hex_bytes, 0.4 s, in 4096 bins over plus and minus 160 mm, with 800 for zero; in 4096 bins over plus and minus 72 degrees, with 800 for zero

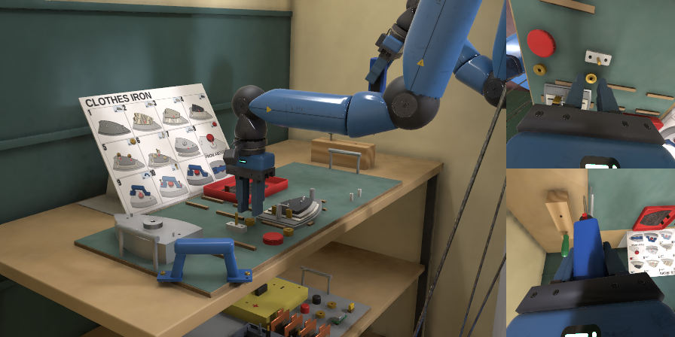R 340 138 1528, -45 86 22, -44 0 -90, 46. L -4 377 1094, 0 100 0, -81 0 59, 27. Base. Camera 427, 0 26 97, 100 -1 0

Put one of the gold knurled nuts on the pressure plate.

8008008008008008009D97FA7FA817800800800B6F800800800
